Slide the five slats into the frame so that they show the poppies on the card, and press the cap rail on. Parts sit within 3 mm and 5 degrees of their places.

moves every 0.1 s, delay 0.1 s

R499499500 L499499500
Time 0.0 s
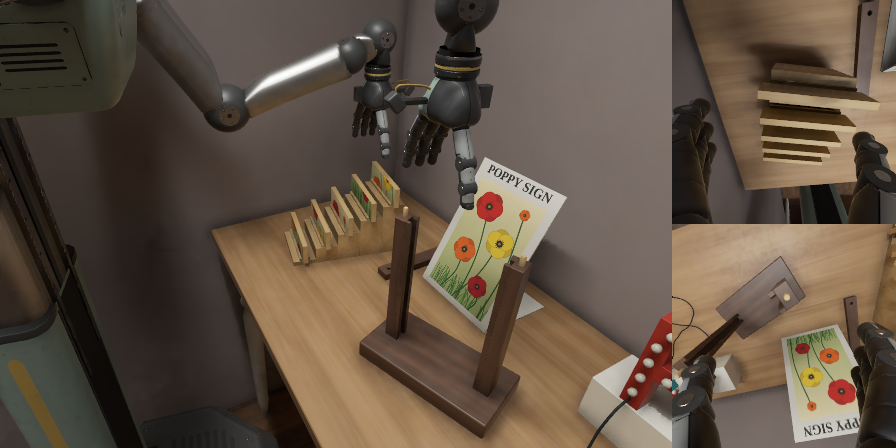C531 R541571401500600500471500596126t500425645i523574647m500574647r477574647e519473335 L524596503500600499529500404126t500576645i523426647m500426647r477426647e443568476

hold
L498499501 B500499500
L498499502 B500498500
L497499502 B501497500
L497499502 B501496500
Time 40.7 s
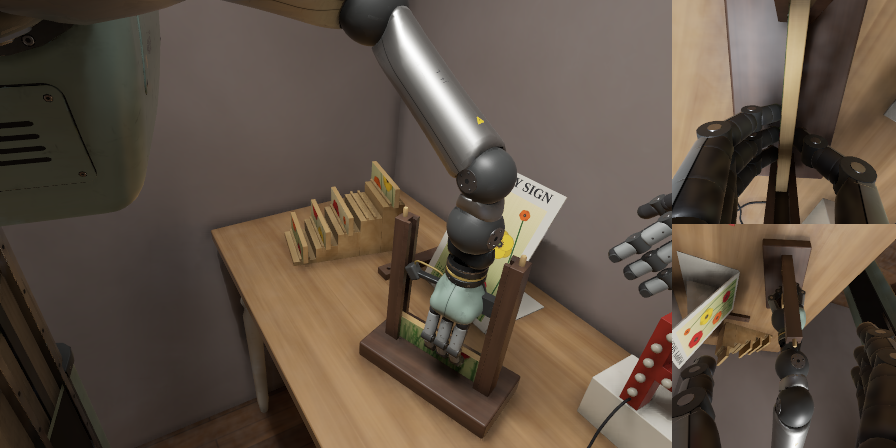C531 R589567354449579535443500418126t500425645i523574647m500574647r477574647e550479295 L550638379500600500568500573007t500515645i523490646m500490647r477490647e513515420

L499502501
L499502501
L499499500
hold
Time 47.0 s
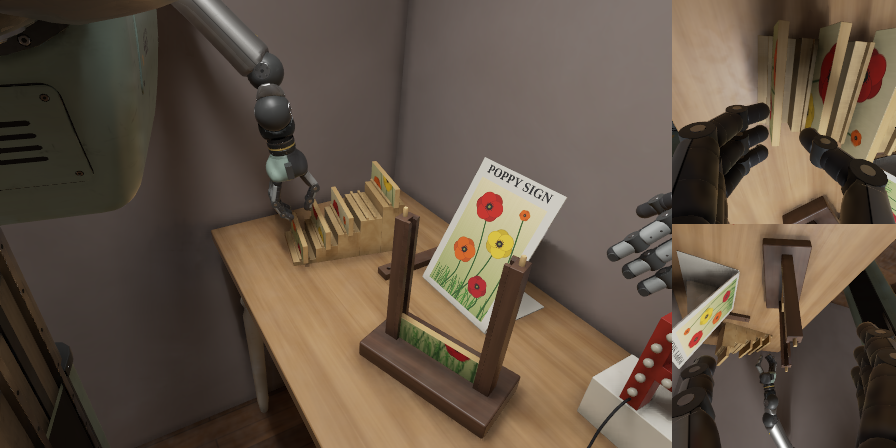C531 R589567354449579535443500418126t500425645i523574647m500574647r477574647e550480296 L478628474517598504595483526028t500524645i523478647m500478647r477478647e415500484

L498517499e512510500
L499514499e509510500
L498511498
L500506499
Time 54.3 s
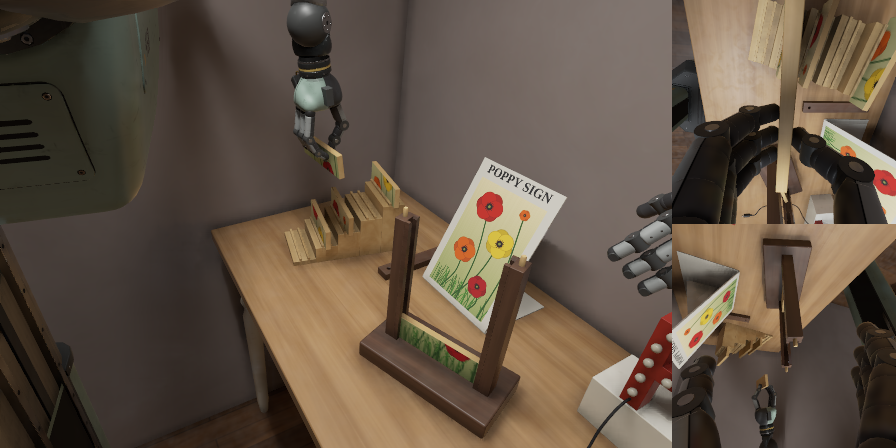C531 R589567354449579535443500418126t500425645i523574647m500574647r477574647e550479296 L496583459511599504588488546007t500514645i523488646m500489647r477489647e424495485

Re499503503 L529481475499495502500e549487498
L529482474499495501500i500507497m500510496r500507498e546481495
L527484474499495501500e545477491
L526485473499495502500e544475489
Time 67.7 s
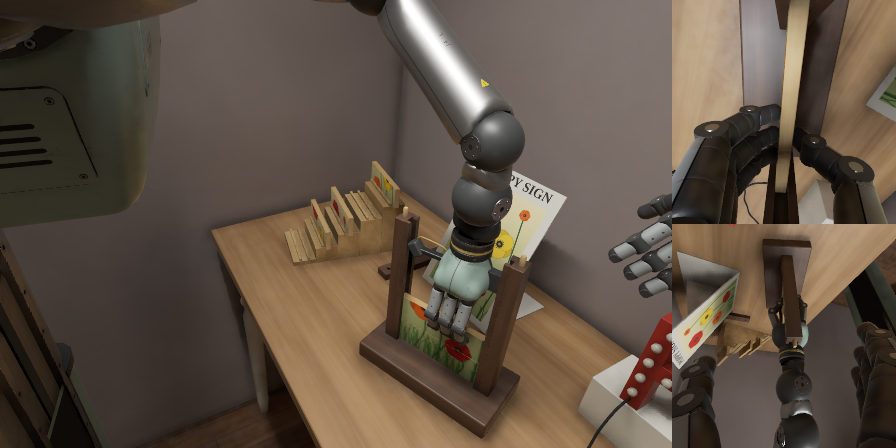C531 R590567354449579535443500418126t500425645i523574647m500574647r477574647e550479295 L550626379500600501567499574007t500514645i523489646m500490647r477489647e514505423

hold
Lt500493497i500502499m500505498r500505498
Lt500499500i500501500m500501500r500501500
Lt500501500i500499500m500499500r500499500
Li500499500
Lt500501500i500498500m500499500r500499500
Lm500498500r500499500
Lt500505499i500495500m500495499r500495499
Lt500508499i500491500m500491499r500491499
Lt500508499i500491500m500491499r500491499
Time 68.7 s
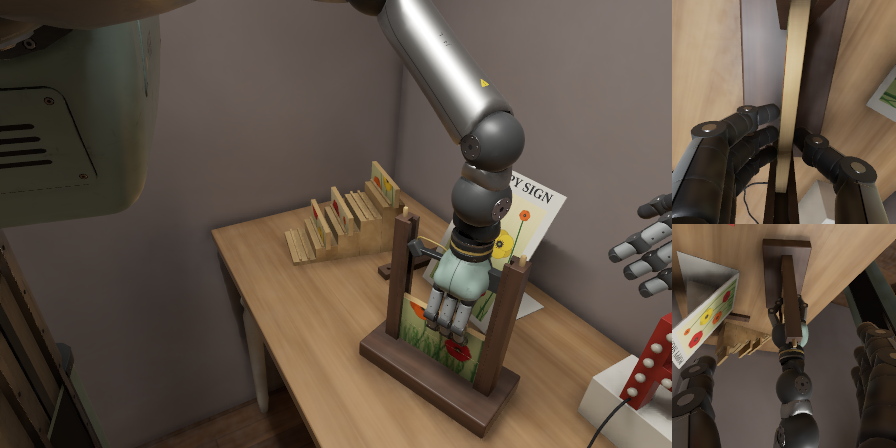C531 R589567354449579535443500418126t500425645i523574647m500574647r477574647e550479295 L550626379500600501567499574013t500517646i523486646m500487647r477487647e514505423

L499499501t500505500i500494501
Lt500502500m500497500r500497500
hold
hold
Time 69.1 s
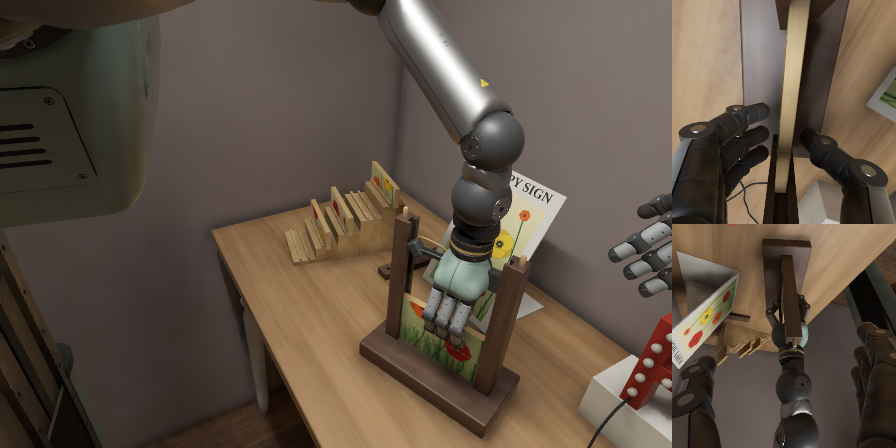C531 R589567354449579535443500418126t500425645i523574647m500574647r477574647e550479295 L550626379500600501567499574028t500524645i523478647m500478646r477478646e514505423

hold
L499496500
L499492501
L498488501
L498485501
L499482502
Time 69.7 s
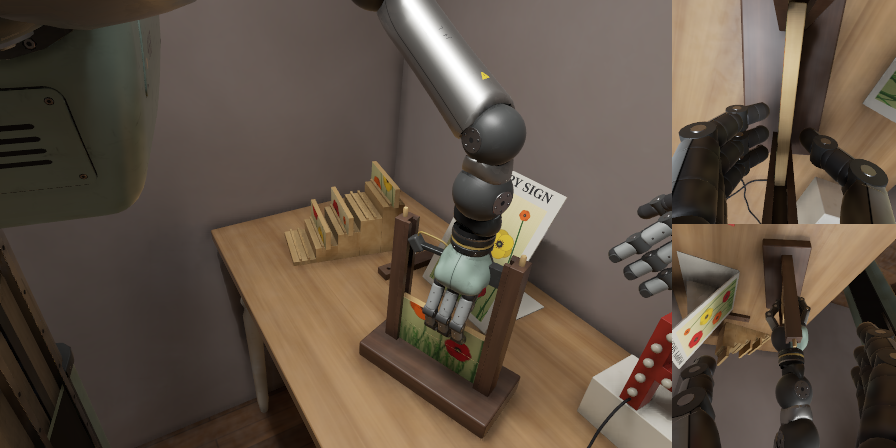C531 R589567354449579535443500418126t500425645i523574647m500574647r477574647e550479295 L550624380500600501567499574028t500524645i523478647m500478646r477478646e514503424

L502479504
L507481510
L513485517
L518490523
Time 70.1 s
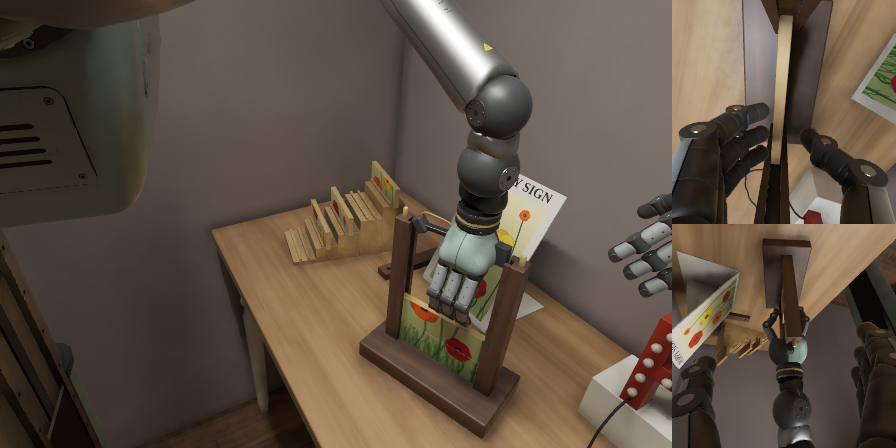C531 R589567354449579535443500418126t500425645i523574647m500574647r477574647e550479295 L551616382500600501567499574028t500524645i523478647m500478646r477478646e513498427

L520493526
L520494530
L516491534
L501488534e493489517
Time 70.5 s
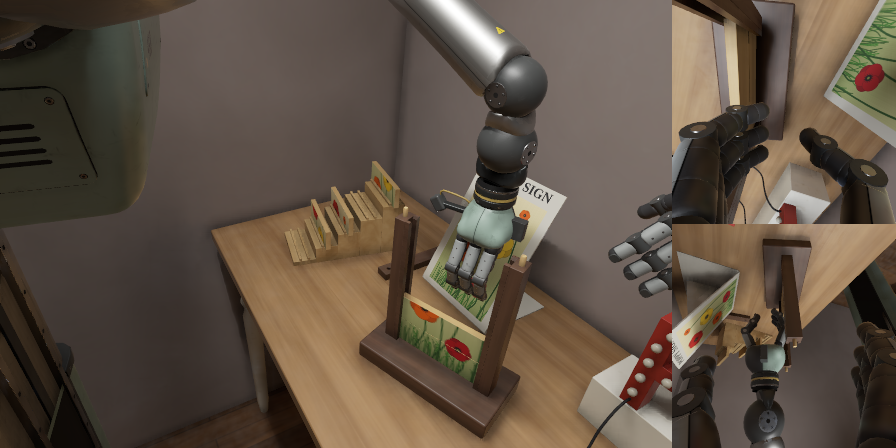C531 R590567354449579535443500418126t500425645i523574647m500574647r477574647e550479295 L560612393500600501567499574028t500524645i523478647m500478646r477478646e512496430

L486485533500501499500e488482527
L476481530500504499500
L471479527500507500500e480486533
L471481527500508500500e477492534
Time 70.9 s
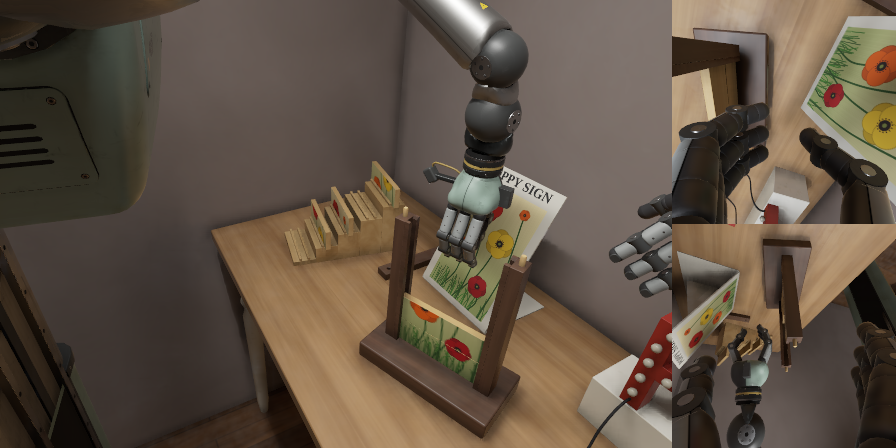C531 R590567354449579535443500418126t500425645i523574647m500574647r477574647e550479295 L557606407501600501569499572028t500524645i523478647m500478646r477478646e506488441

L474483530500508500500e477491530
L476484532500508500500e477489526
L477486534500508501500e473495529
L482489536500508500500e473501527
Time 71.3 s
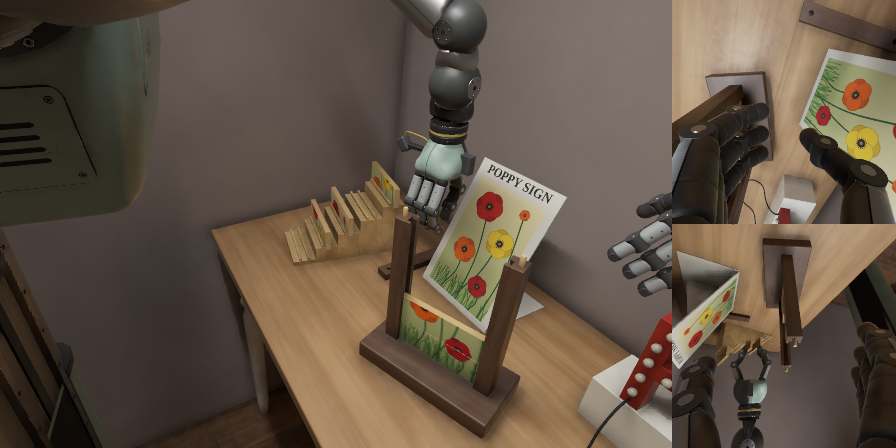C531 R589567354449579535443500418126t500425645i523574647m500574647r477574647e550479295 L545598420502600501578499563028t500524645i523478647m500478646r477478646e495483456

L488493538501508500500e478502520
L491497541501508500500e479507518
L493499542500508500500e480507516
L493500542500508500500
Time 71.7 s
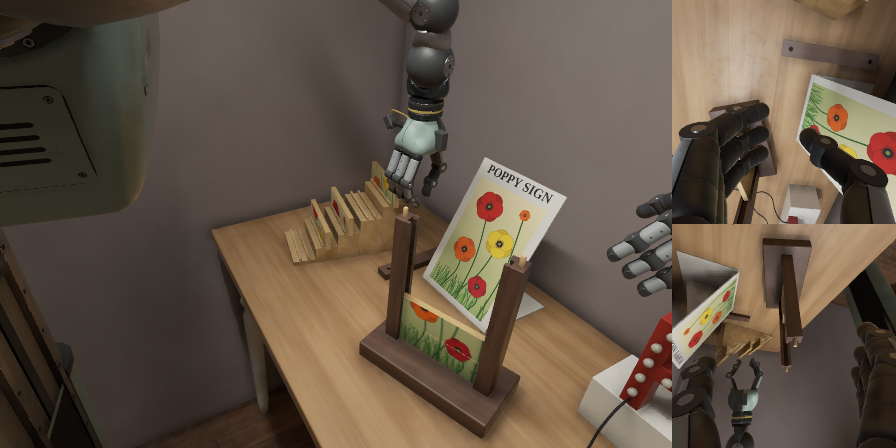C531 R589567354449579535443500418126t500425645i523574647m500574647r477574647e550479295 L539595438502600501585498553028t500524645i523478647m500478646r477478646e483484467

L494499542500508500500e485505510
L494499542501508500500e482508512
L492499540501508500500
L492499541500508500500
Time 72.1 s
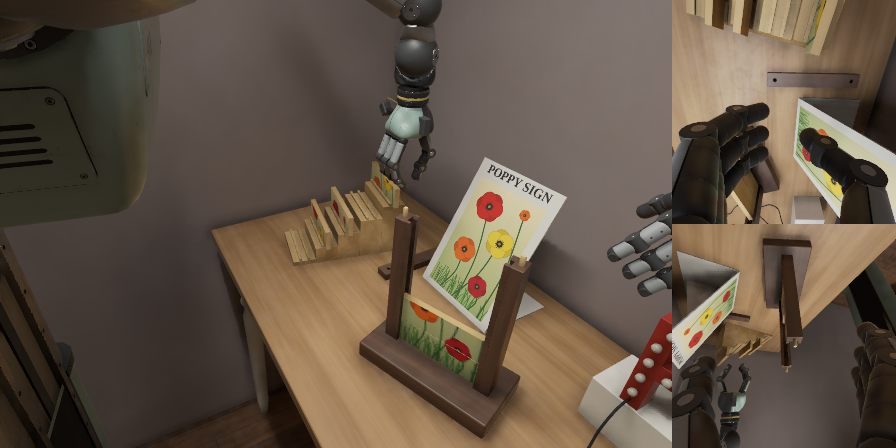C531 R589567354449579535443500418126t500425645i523574647m500574647r477574647e550479295 L537595457502600500591498542028t500524645i523478647m500478646r477478646e474486474

L494499542500508499500e488507507
L494500540501508499500e491508505
L493502536501507500500
L495505530500504500500
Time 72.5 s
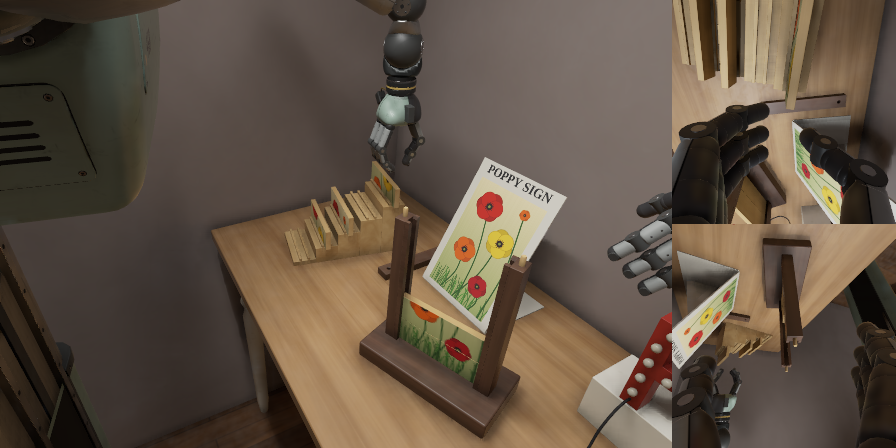C531 R589567354450579535443500418126t500425645i523574647m500574647r477574647e550479295 L534596475502600500595498530028t500524645i523478647m500478646r477478646e467488477

L497508523
L497513516501501500500
L498515510
L498515505
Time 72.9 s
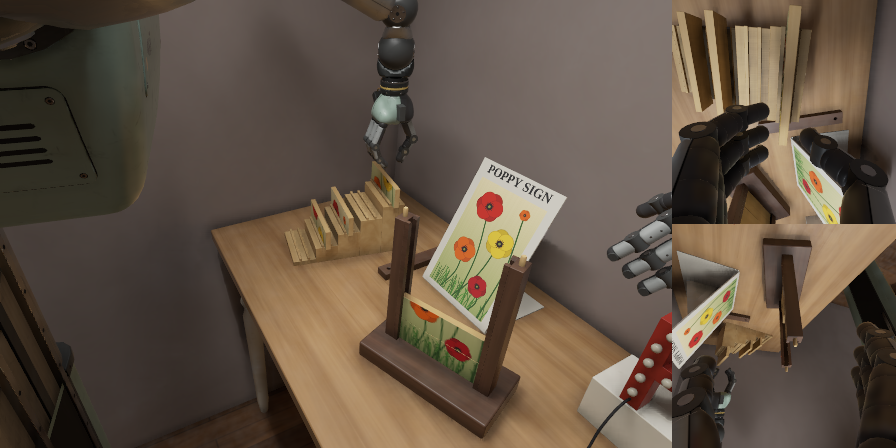C531 R589567354449579535443500418126t500425645i523574647m500574647r477574647e550479295 L533600487502600500597498526028t500524645i523478647m500478646r477478646e466491478

L497513503
L498509501e504511498
L498505499e503510499
L498503499
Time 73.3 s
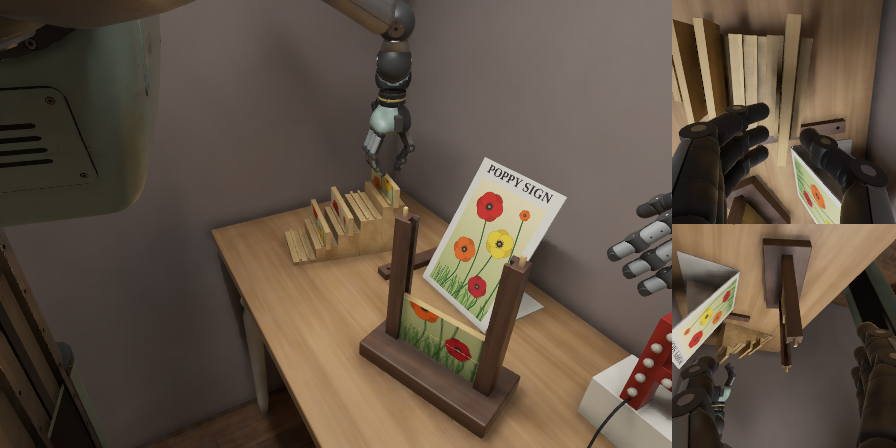C531 R589567354449579535443500418126t500425645i523574647m500574647r477574647e550479295 L532606489502600500597498526028t500524645i523478647m500478646r477478646e468495477

hold
hold
hold
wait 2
L499498497
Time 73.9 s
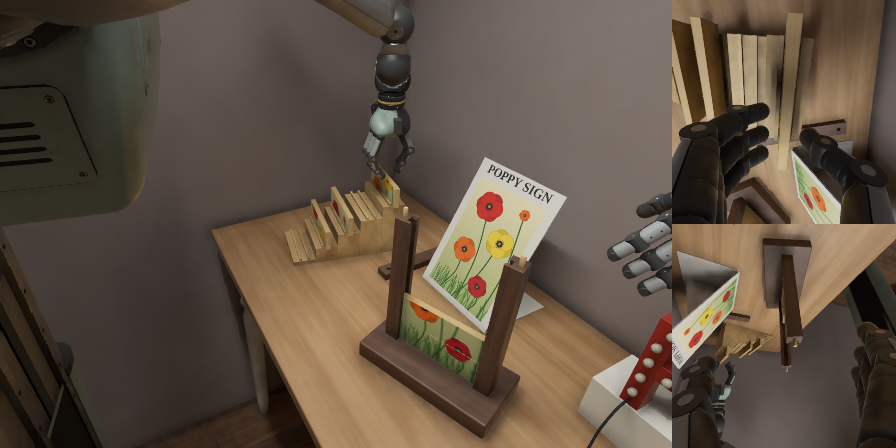C531 R589567354449579535443500418126t500425645i523574647m500574647r477574647e550479295 L532607489502600500597498526028t500524645i523478647m500478646r477478646e467496477

hold
L500498498
hold
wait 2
L498501499
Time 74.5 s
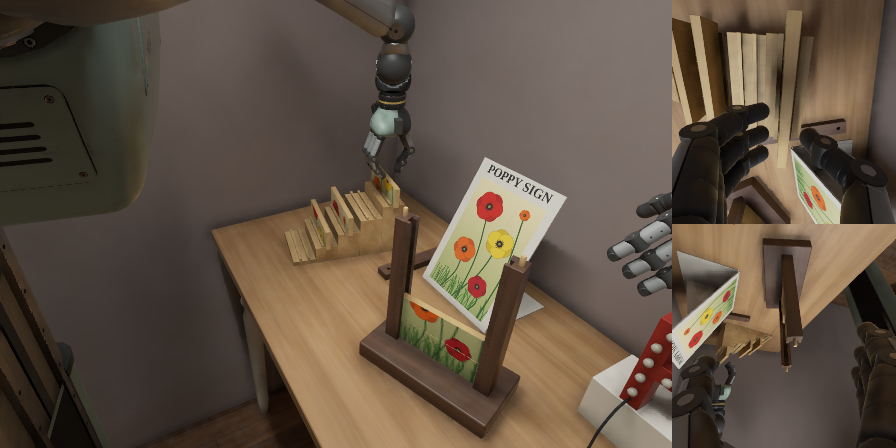C531 R589567354449579535443500418126t500425645i523574647m500574647r477574647e550479295 L532607489502600500597498526028t500524645i523478647m500478646r477478646e467496477

L498503498
L498504498
L498504498
L499504498
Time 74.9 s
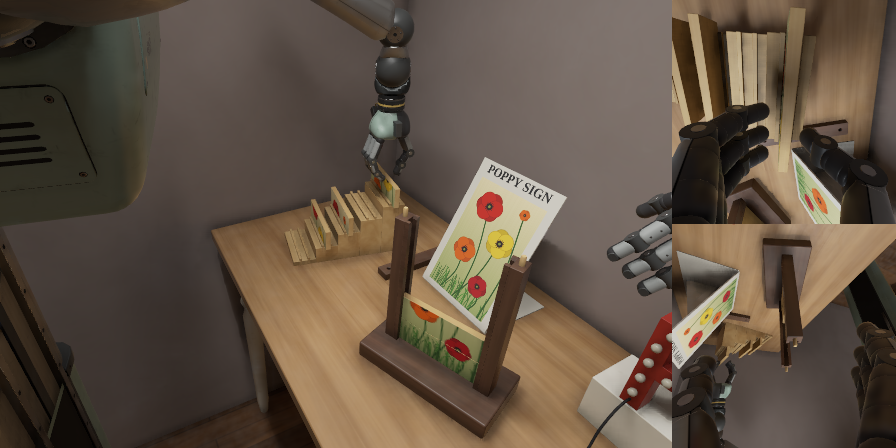C531 R589567354449579535443500418126t500425645i523574647m500574647r477574647e550479295 L532609488502600500597498526028t500524645i523478647m500478646r477478646e468496477

L499505498
L499505498
L499504498
L499503498
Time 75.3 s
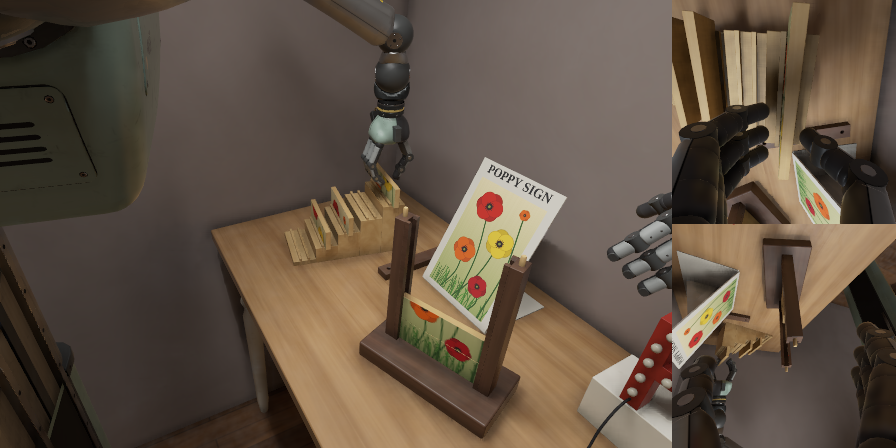C531 R589567354449579535443500418126t500425645i523574647m500574647r477574647e550479295 L532611488502600500597498526028t500524645i523478647m500478646r477478646e468498477

L498503499
L498504499
L499504499
L499504499
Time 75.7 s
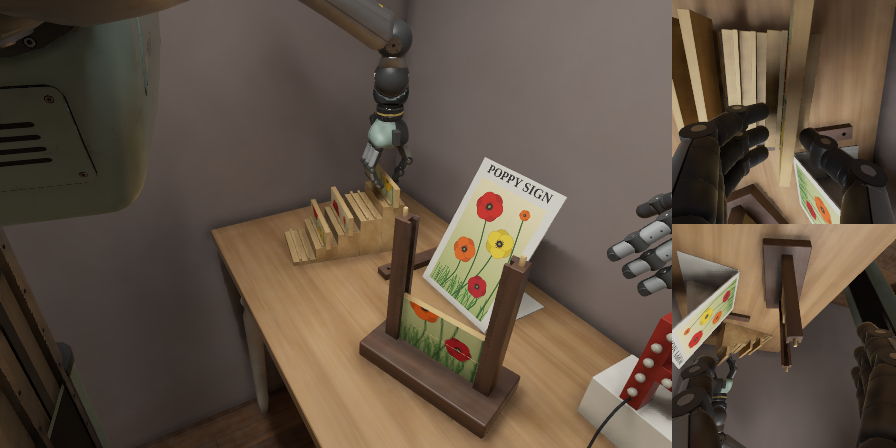C531 R589567354449579535443500418126t500425645i523574647m500574647r477574647e550479295 L531614488502600500597498526028t500524645i523478647m500478646r477478646e469499477

L499502499
L499500499
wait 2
Lt500497500i500503500m500502501r500501501
Lt500495500i500506500m500504501r500504501
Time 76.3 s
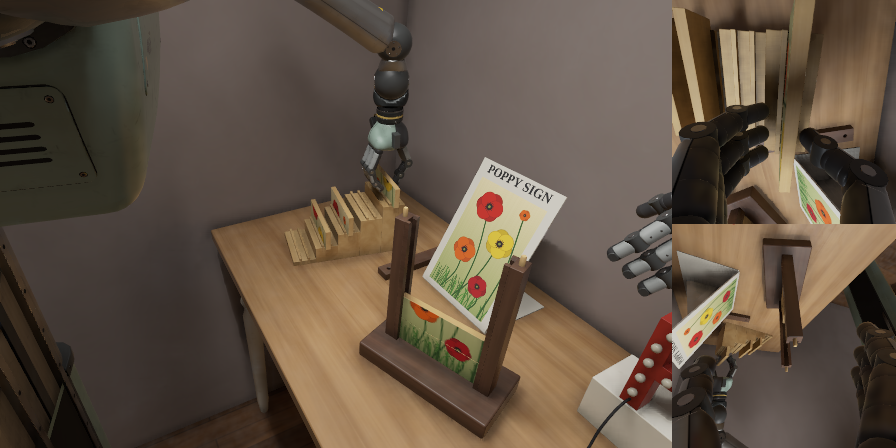C531 R589567354449579535443500418126t500425645i523574647m500574647r477574647e550479295 L532615488502600500597498526028t500524645i523478647m500478646r477478646e469500476

Lt500495500m500505500
Lt500495500i500506500m500506500r500506500
Lt500495500i500506500m500506500r500506500
Lt500495500i500506500m500506500r500506500
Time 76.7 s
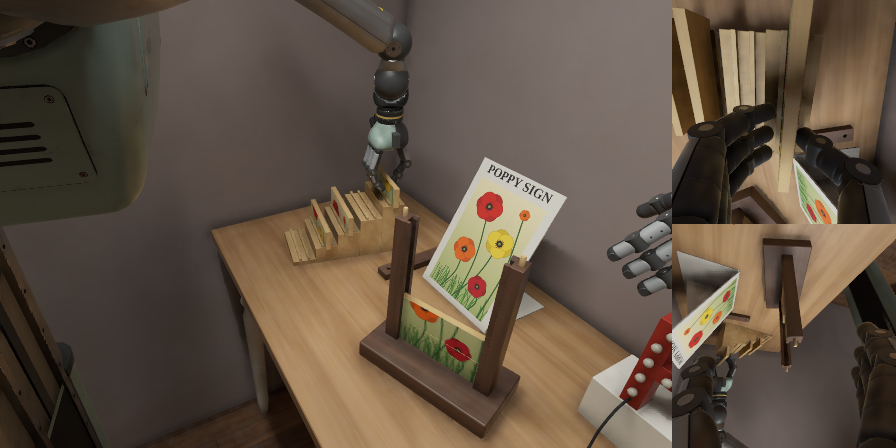C531 R589567354449579535443500418126t500425645i523574647m500574647r477574647e550479295 L532615489502600500597498526018t500519645i523484647m500483647r477483647e469500476

Lt500495500i500506500m500506500r500506500
Lt500495500i500506500m500506500r500506500
Lt500500499i500501499m500506499r500507499
Lt500497499i500502499m500502499r500502499
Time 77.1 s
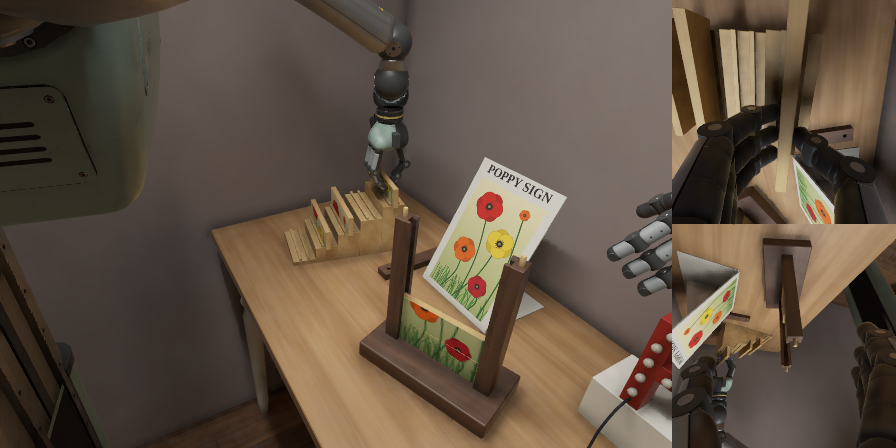C531 R589567354449579535443500418126t500425645i523574647m500574647r477574647e550479295 L532615489502600500597498526009t500516646i523489648m500489648r477489648e469500476

Lt500492497i500504498m500503498r500503498
Lt500486495i500506498m500504498r500504498
Lt500484493i500507497m500506497r500506497
Lt500486494i500508497m500507497
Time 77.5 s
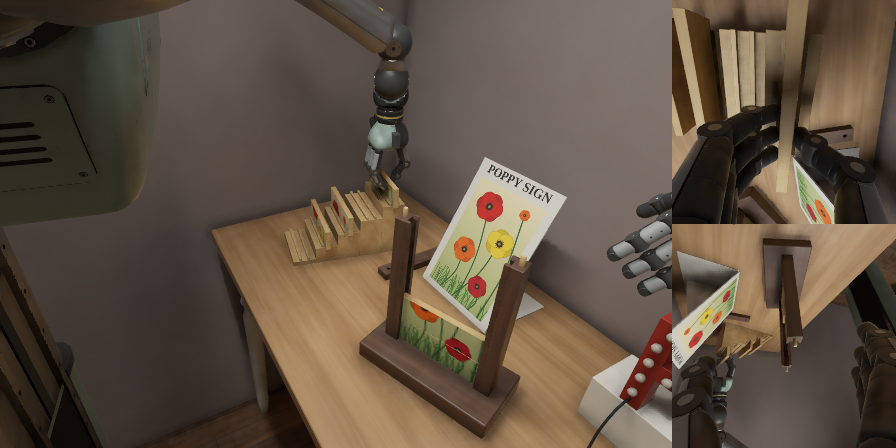C531 R589567354449579535443500418126t500425645i523574647m500574647r477574647e550479295 L532615489502600500597498526008t500515645i523489647m500490647r477490647e469500476

Lr500507497
hold
hold
L499496498
L499492498
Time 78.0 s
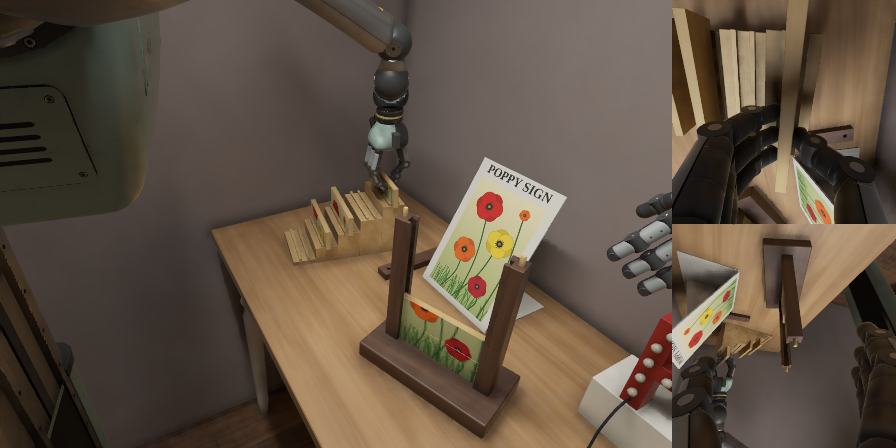C531 R589567354449579535443500418126t500425645i523574647m500574647r477574647e550479295 L531615488502600500597498526007t500514645i523490647m500490647r477490647e469500476

L498488498
L497485498
L497481498
L497477498
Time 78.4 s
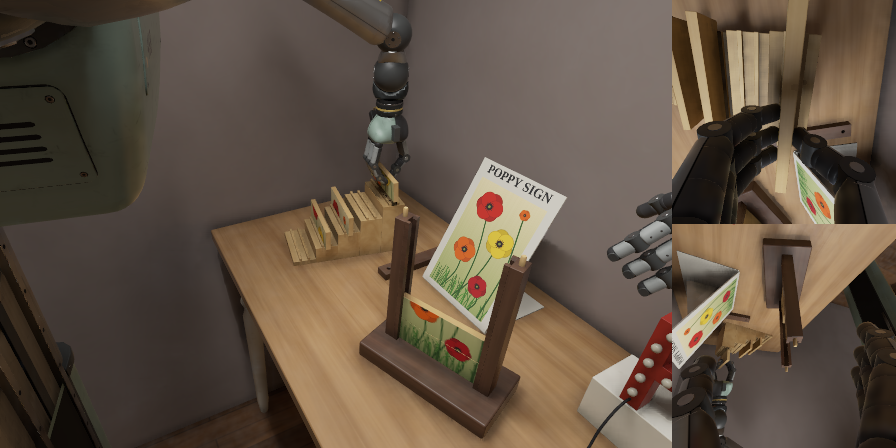C531 R589567354449579535443500418126t500425645i523574647m500574647r477574647e550479295 L531610488502600500597498526007t500514645i523490647m500490647r477490647e467498477

L497473496
L498469494500499500500
L499465491500498500500
L500463486500496500500
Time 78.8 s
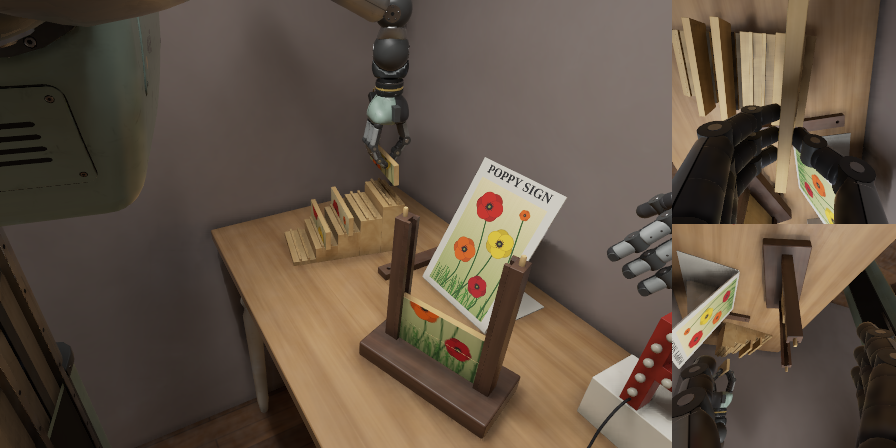C531 R589567354449579535443500418126t500425645i523574647m500574647r477574647e550479295 L530598487503600501596497527007t500514645i523490647m500490647r477490647e463492479

L500464479500494501500
L501467474500494501500
L504472469500494501500e508488496
L507478464500494500500e513490494
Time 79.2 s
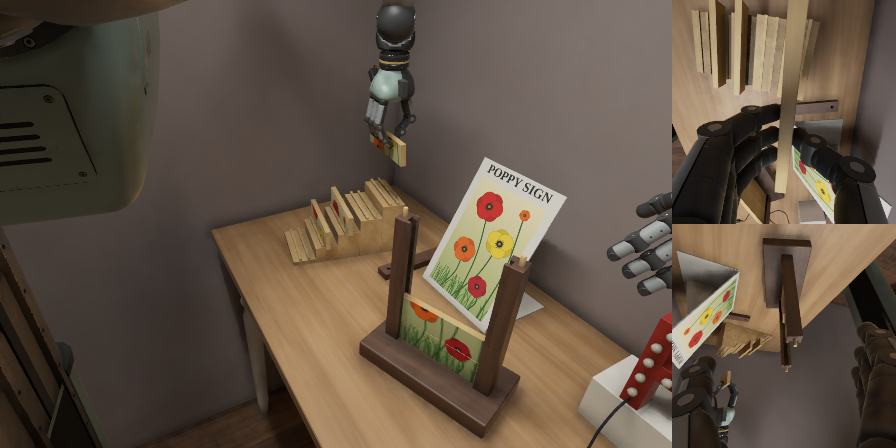C531 R589567354449579535443500418126t500425645i523574647m500574647r477574647e550479295 L531583478502600501594498535007t500514645i523490647m500490647r477490647e460487480

L507480462500494500500e514489493
L506480462499493500500e516484491
L505481461499493501500e517484490
L505483460500494501500e520485488
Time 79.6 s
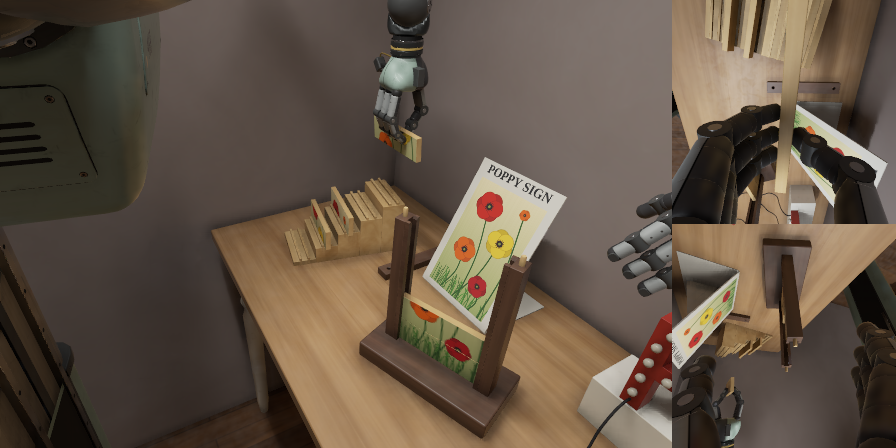C531 R589567354449579535443500418126t500425645i523574647m500574647r477574647e550479295 L534575461502600501590498544007t500514645i523490647m500490647r477490647e464481478

L505486459500494500500e521484486
L506487459500494500500
L506490459499494500500
L508492458499494500500e525487481
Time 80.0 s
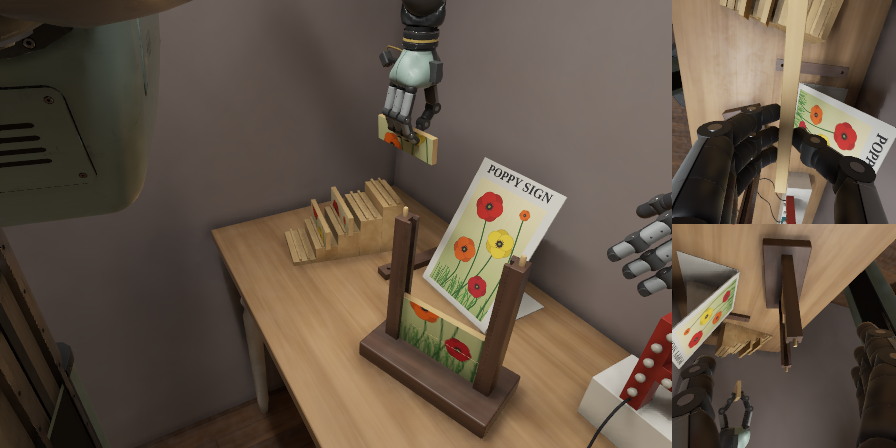C531 R589567354449579535443500418126t500425645i523574647m500574647r477574647e550479295 L537569444502600501585498552007t500514645i523490647m500490647r477490647e471474473

L507493458500494501500e527485478
L506493456500494501500e526492479
L506496456500494500500e525498480
L507497455500493500500e526499478
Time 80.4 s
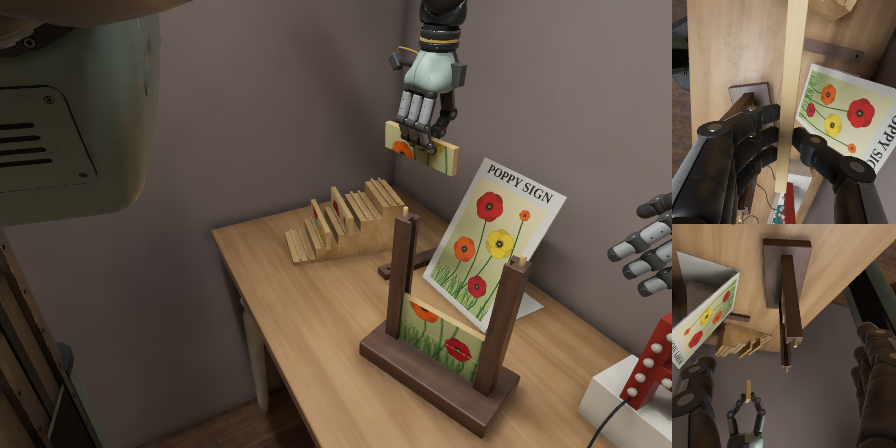C531 R589567354449579535443500418126t500425645i523574647m500574647r477574647e550479295 L541567425501600501580499560007t500514645i523490647m500490647r477490647e481469465

L507497457499494500500e525501477
L507499459499494500500e524501476
L506499459500494500500e523495473
L505499460500494500500e522492470
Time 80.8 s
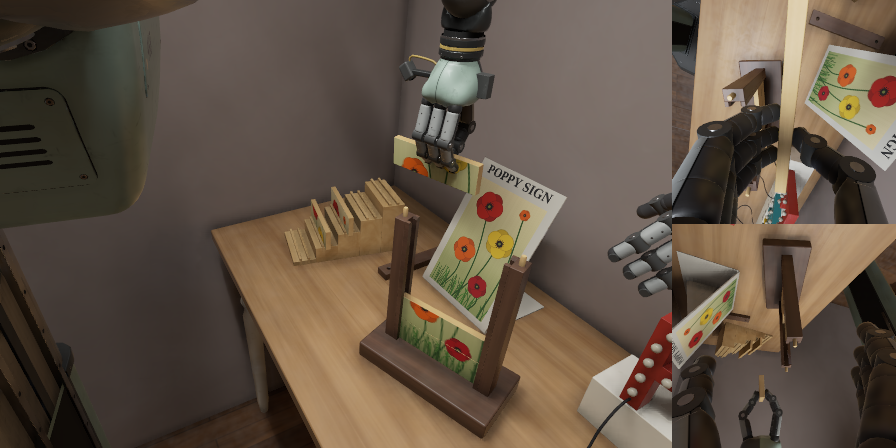C531 R589567354449579535443500418126t500425645i523574647m500574647r477574647e550479295 L544566407500600501573499568007t500514645i523490647m500490647r477490647e492469455

L505499461500494500500e520496472
L505499461499495500500e519501473
L506499464499497500500
L506500470
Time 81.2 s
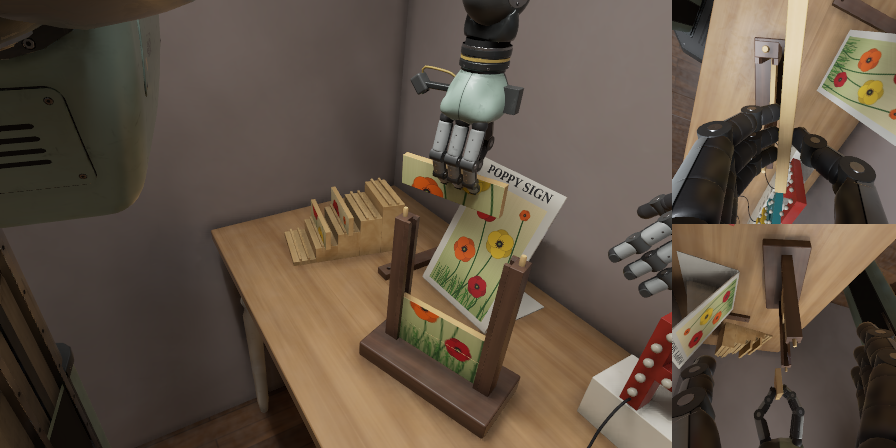C531 R589567354449579535443500418126t500425645i523574647m500574647r477574647e550479295 L547566390500600500568500574007t500514645i523490647m500490647r477490647e501467443

L503506477
L501511482
L500513489
L499513494
